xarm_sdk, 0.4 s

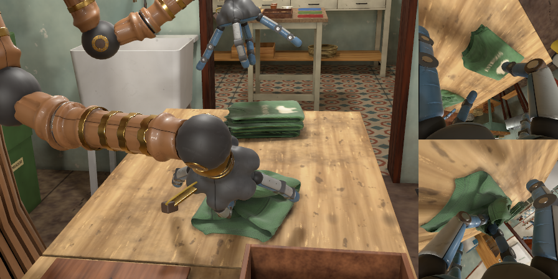R 608 -271 62, 15 77 -62, 17 60 78, 0, tips 0 -11 177, 115 0 177, 0 8 174, -116 0 177. L 656 288 202, 21 -18 -96, 20 97 -14, 89, tips 0 54 179, 144 0 159, 0 -54 179, -146 0 158. Camera 611 -1205 500, -5 94 -34, 100 4 -3
right.set_servo_cartesian([608.3, -270.7, 62.1, 128.7, -2.5, 167.1])
right.set_gripper_position(0)
right.move_thumb(0.0, -11.5, 176.6)
right.move_index(115.2, 0.0, 176.9)
right.move_middle(0.0, 8.1, 174.2)
right.move_ring(-115.7, 0.0, 176.9)
left.set_servo_cartesian([655.7, 287.9, 201.8, -171.7, 13.7, 170.3])
left.set_gripper_position(388)
left.move_thumb(0.0, 54.4, 178.8)
left.move_index(144.2, -0.1, 159.3)
left.move_middle(0.0, -54.5, 178.6)
left.move_ring(-145.7, -0.1, 157.7)

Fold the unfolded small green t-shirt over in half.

right.set_servo_cartesian([607.0, -279.5, 56.8, 132.0, -2.2, 167.0])
right.move_thumb(0.0, 9.3, 161.8)
right.move_index(116.1, 0.0, 177.0)
right.move_middle(-0.1, -18.2, 154.4)
right.move_ring(-115.3, 0.0, 177.0)
left.set_servo_cartesian([655.6, 288.1, 201.8, -171.6, 13.7, 170.3])
left.move_thumb(0.0, 54.5, 178.7)
left.move_index(147.4, -0.1, 156.8)
left.move_middle(0.0, -54.6, 178.5)
left.move_ring(-145.8, -0.1, 157.4)
